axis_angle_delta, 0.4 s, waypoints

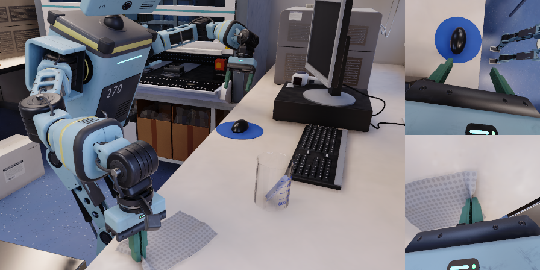R 536 -622 13, -1 -1 -100, -43 -90 1, 3. L 499 253 145, -6 -50 -87, -99 11 0, 85. Camera 848 -1095 514, -32 86 -39, 94 35 1

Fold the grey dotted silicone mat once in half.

right position: 0.1 0.3 -0.4; rotation: 0.09 0.90 0.43 0.3; gripper: 0.1
left position: 0.1 -0.1 0.0; rotation: 0.30 0.94 0.18 0.1
